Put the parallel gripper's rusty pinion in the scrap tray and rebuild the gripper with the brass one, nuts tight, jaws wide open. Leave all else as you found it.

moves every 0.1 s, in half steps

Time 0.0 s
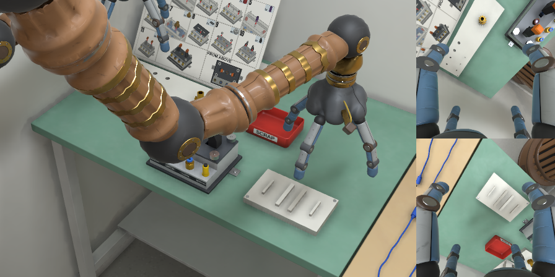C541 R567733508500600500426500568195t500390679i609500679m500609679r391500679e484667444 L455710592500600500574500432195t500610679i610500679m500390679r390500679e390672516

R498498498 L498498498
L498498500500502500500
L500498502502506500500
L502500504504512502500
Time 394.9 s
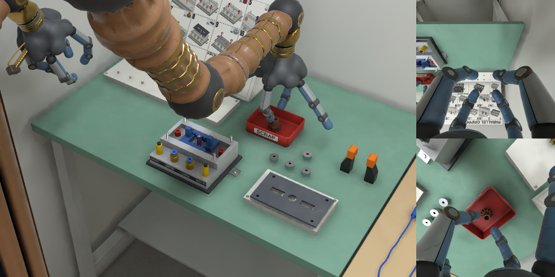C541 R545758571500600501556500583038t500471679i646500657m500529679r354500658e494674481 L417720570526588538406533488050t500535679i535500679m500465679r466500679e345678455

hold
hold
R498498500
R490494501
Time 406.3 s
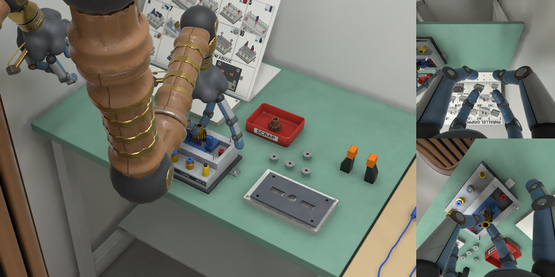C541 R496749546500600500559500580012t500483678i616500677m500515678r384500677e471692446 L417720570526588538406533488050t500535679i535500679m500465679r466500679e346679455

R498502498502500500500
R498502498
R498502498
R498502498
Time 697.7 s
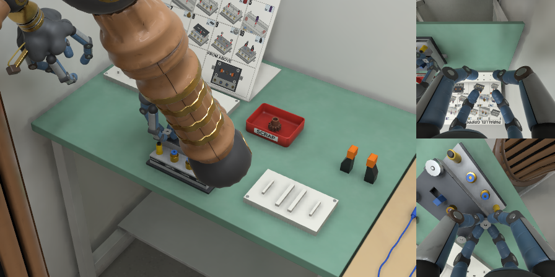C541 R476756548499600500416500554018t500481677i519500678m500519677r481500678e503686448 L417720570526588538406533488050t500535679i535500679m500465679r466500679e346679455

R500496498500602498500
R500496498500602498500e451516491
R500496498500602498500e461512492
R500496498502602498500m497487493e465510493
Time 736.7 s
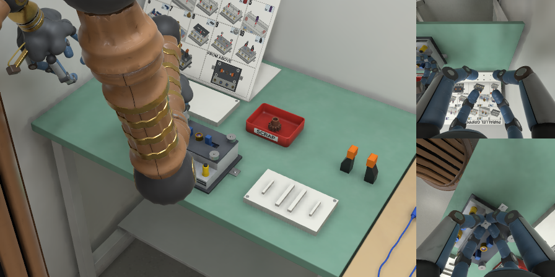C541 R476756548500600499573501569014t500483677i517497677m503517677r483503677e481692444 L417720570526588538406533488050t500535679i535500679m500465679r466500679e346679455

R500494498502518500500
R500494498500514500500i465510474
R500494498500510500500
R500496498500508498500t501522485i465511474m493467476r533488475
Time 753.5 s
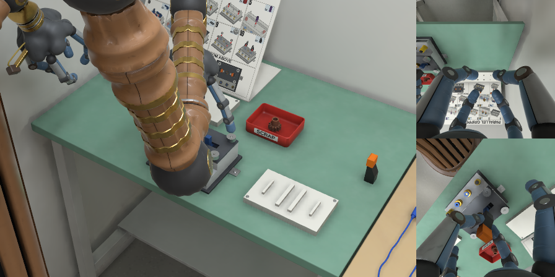C541 R490741550500600500556500583017t500483678i615500677m500520678r384500677e488690448 L417720570526588538406533488050t500535679i535500679m500465679r466500679e346679455

R500502498
R502506498
R502508496
R500510496
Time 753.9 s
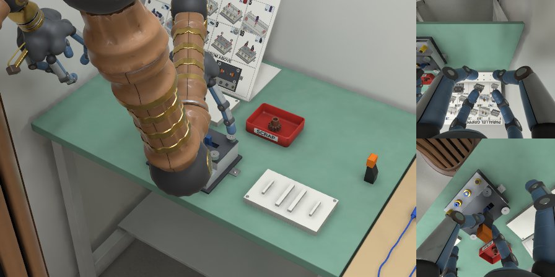C541 R491742550500600500556500583017t500483678i615500677m500520678r384500677e488690447 L417720570526588538406533488050t500535679i535500679m500465679r466500679e346679455

R500510496
R500508498
R500506498
R500504498
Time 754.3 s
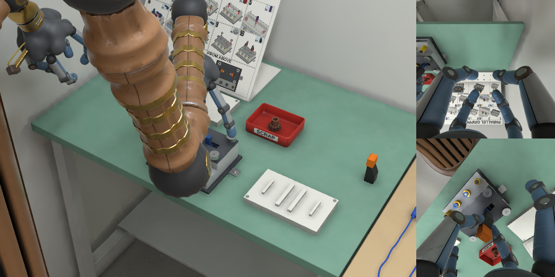C541 R491744550500600500556500583017t500483678i615500677m500520678r384500677e488690447 L417720570526588538406533488050t500535679i535500679m500465679r466500679e346679455

R500502498
R498504498
R498506498
R500498498
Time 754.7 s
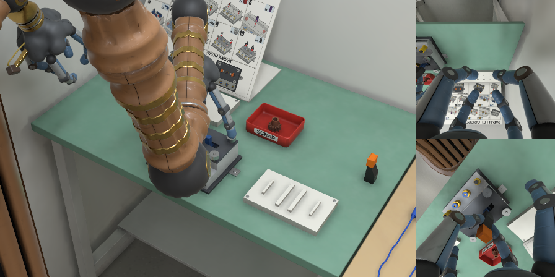C541 R491745550500600500556500583017t500483678i615500677m500520678r384500677e488690447 L417720570526588538406533488050t500535679i535500679m500465679r466500679e346679455

R498498498
hold
hold
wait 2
Rt500522486m498466477
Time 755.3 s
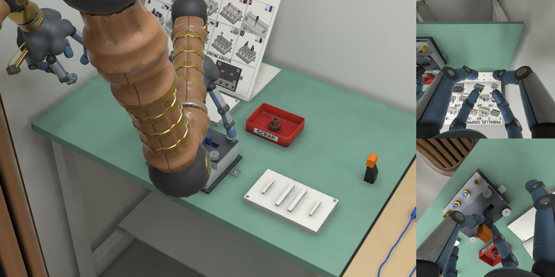C541 R491745550500600500556500583017t500483678i615500677m500520678r384500677e488690447 L417720570526588538406533488050t500535679i535500679m500465679r466500679e346679455

R498498498
R498496498
hold
hold
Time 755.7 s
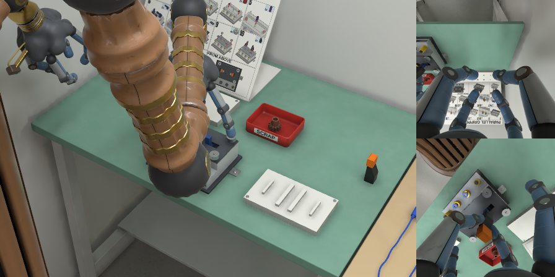C541 R490744550500600500556500583017t500483678i615500677m499520678r384500677e488690447 L417720570526588538406533488050t500535679i535500679m500465679r466500679e346679455

hold
R500500498m500466477
R500502498
R498502498
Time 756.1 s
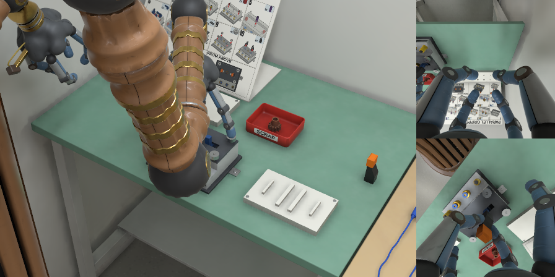C541 R490745550500600500556500583017t500483678i615500677m499520678r384500677e488690447 L417720570526588538406533488050t500535679i535500679m500465679r466500679e346679455

R498504498
R498506498
R500498498
hold
hold
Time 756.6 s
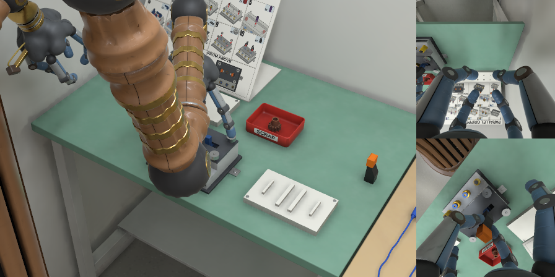C541 R490745550500600500556500583017t500483678i615500677m499520678r384500677e488690447 L417720570526588538406533488050t500535679i535500679m500465679r466500679e346679455

hold
hold
hold
R498498496m501466477
R496496496
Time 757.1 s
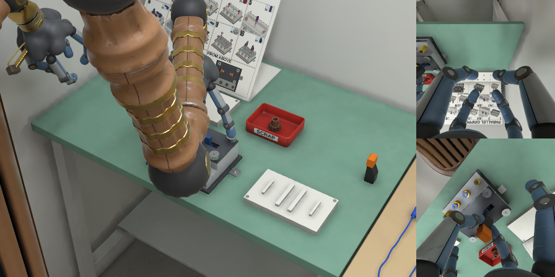C541 R490745550500600500556500583017t500483678i615500677m500520678r384500677e487690447 L417720570526588538406533488050t500535679i535500679m500465679r466500679e346679455

R496496496
R498496496
hold
hold
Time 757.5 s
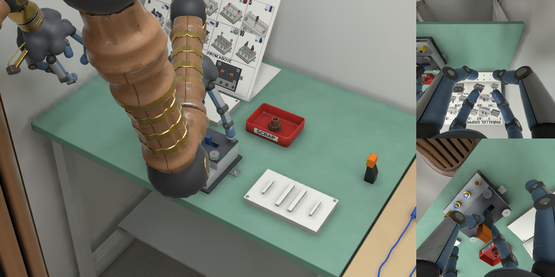C541 R490744550500600500556500583017t500483678i615500677m500520678r384500677e487690447 L417720570526588538406533488050t500535679i535500679m500465679r466500679e346679455

hold
hold
R498500498
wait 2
R500500498
R500502500
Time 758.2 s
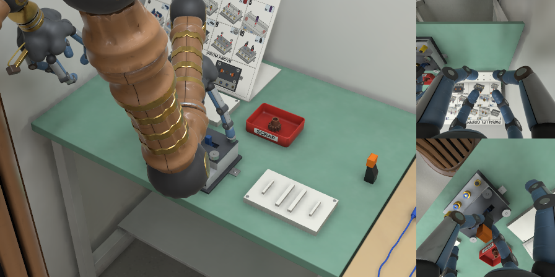C541 R490745550500600500556500583017t500483678i615500677m500520678r384500677e487690447 L417720570526588538406533488050t500535679i535500679m500465679r466500679e346679455

R500502500
R498502498
R498504498
R500506498
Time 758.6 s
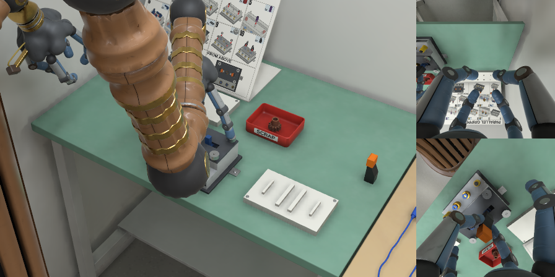C541 R490745550500600500556500583017t500483678i615500677m500520678r384500677e487690447 L417720570526588538406533488050t500535679i535500679m500465679r466500679e346679455

R500506496
R500506496
R500504498
R500504498
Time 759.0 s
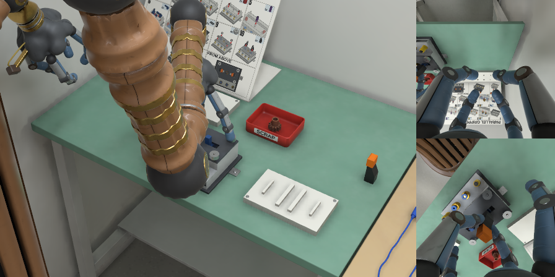C541 R490747550500600500556500583017t500483678i615500677m500520678r384500677e487690447 L417720570526588538406533488050t500535679i535500679m500465679r466500679e346679455

R500504498
R498504498
R498502498
R498502498
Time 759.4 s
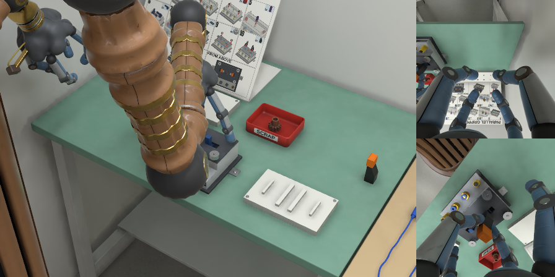C541 R490748550500600500556500583017t500483678i615500677m500520678r384500677e487691447 L417720570526588538406533488050t500535679i535500679m500465679r466500679e346679455

R500502498
R500502496
R500502496
R500500498
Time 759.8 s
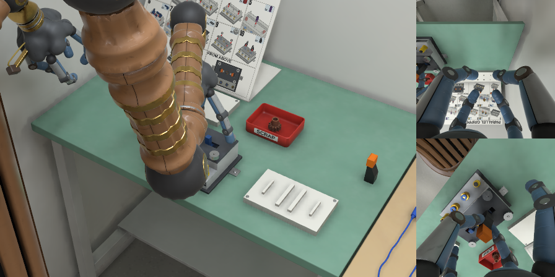C541 R490749550500600500556500583017t500483678i615500677m500520678r384500677e486691446 L417720570526588538406533488050t500535679i535500679m500465679r466500679e346679455

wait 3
R500500498
R498502498
hold
R498502498
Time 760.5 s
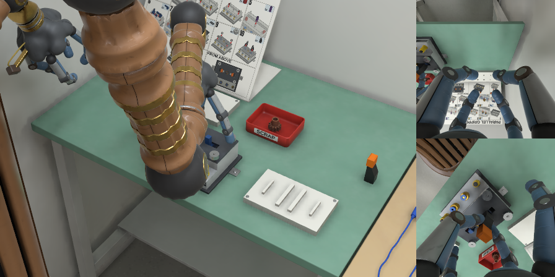C541 R490749550500600500556500583017t500483678i615500677m500520678r384500677e486691446 L417720570526588538406533488050t500535679i535500679m500465679r466500679e346679455

R500504498
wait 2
R500504498
R500506498
hold
R500508498
hold
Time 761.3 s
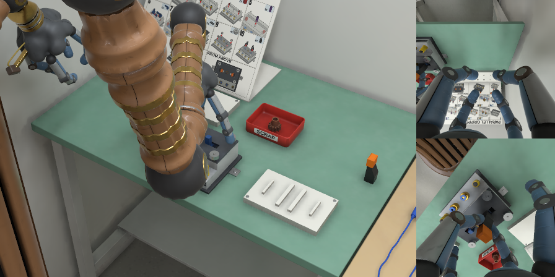C541 R490749550500600500556500583017t500483678i615500677m500520678r384500677e486691446 L417720569527588538406533488050t500535679i535500679m500465679r466500679e346679455

hold
R500510496
hold
R500512498
hold
R500498498
hold
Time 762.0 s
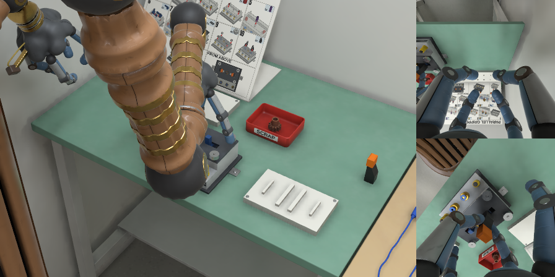C541 R490749550500600500556500583017t500483678i615500677m500520678r384500677e487691447 L417720569527588538406533488050t500535679i535500679m500465679r466500679e346679455

hold
hold
hold
hold
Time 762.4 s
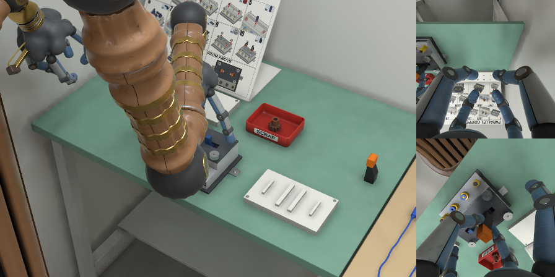C541 R490749550500600500556500583017t500483678i615500677m500520678r384500677e486691447 L417720570526588538406533488050t500535679i535500679m500465679r466500679e346679455

hold
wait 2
R500498496
hold
R498496498
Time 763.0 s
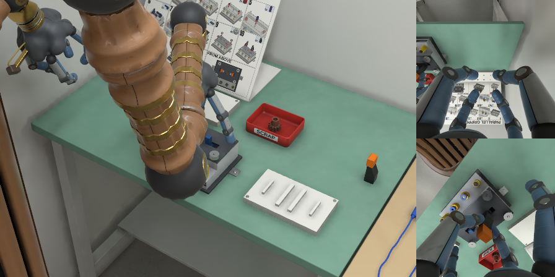C541 R490749550500600500556500583017t500483678i615500677m500520678r384500677e486691446 L417720570526588538406533488050t500535679i535500679m500465679r466500679e346679455

hold
R500496498
hold
R500496498
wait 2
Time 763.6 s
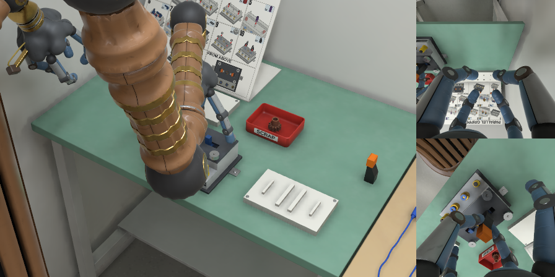C541 R490749550500600500556500583017t500483678i615500677m500520678r384500677e486691446 L417720570526588538406533488050t500535679i535500679m500465679r466500679e346679455

hold
R498496498
R496498500
R494498501
R492498503
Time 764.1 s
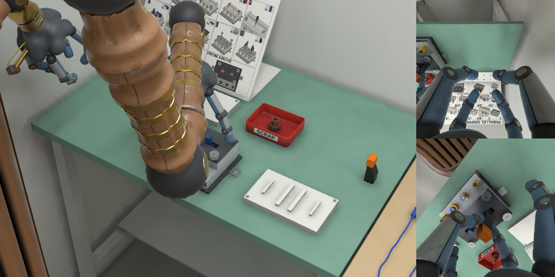C541 R489749550500600500556500583017t500483678i615500677m500520678r384500677e486691447 L417720570526588538406533488050t500535679i535500679m500465679r466500679e346679455

R492500503
R492500503
R492498503
R492496503
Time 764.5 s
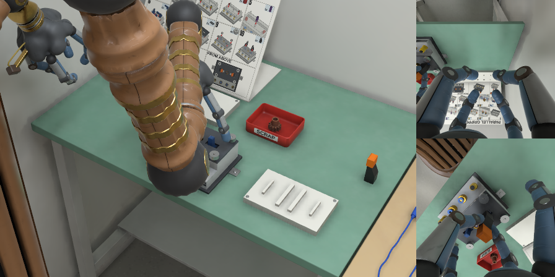C541 R487749551500600500556500583017t500483678i615500677m500520678r384500677e487690448 L417720570526588538406533488050t500535679i535500679m500465679r466500679e346679455

R492496503
R494498501
R494498501
hold
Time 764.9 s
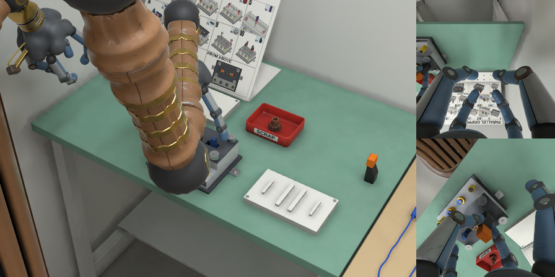C541 R486749552500600500556500583017t500483678i615500677m500520678r384500677e487690449 L417720570526588538406533488050t500535679i535500679m500465679r466500679e346679455

R496496500
R496498500
R496498502
hold
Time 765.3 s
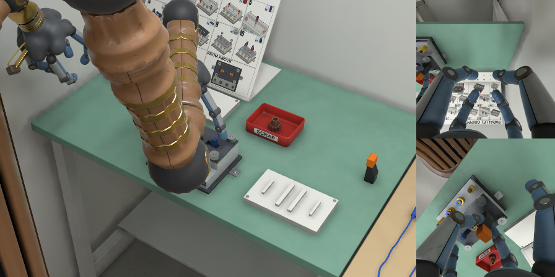C541 R486749553500600500556500583017t500483678i615500677m500519678r384500677e487690449 L417720570526588538406533488050t500535679i535500679m500465679r466500679e346679455

R496496502
hold
R498498498
hold
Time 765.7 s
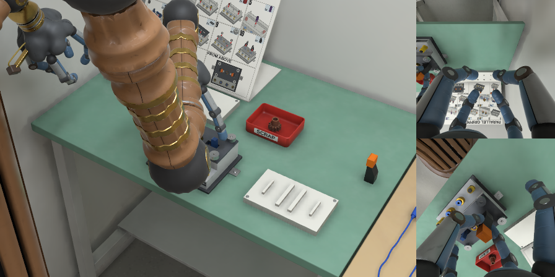C541 R486749553500600500556500583017t500483678i615500677m500519678r384500677e487690449 L417720570526588538406533488050t500535679i535500679m500465679r466500679e346679455

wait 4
Rt500519488m501472482
Rt500507496m500489494
Rt500499500m500501500
Rt500499500
R498498498t500499500m500501500
R500498498t500498499m501501499
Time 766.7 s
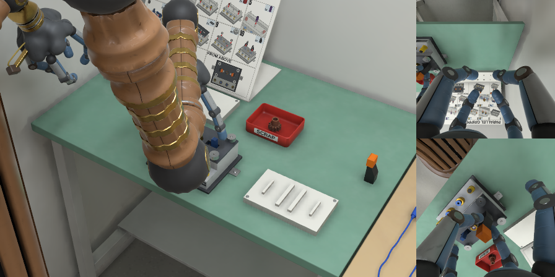C541 R485749553500600500556500583022t500480679i615500677m499522679r384500677e487690449 L417720570526588538406533488050t500535679i535500679m500465679r466500679e346679455

Rt500494500i507500497m501505500r493500497
Rt500488500i515500492m501512500r483500491
Rt500488501i522500488r481500489
Ri517500490m500507500r484500490
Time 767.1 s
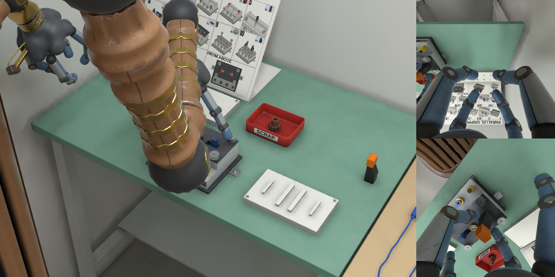C541 R486749553500600500556500583045t500468679i633500667m500532678r367500668e487690449 L417720570526588538406533488050t500535679i535500679m500465679r466500679e346679455

Ri513500491r488500491
Ri509500492r490500492
Ri507500494r493500493
Ri505500496
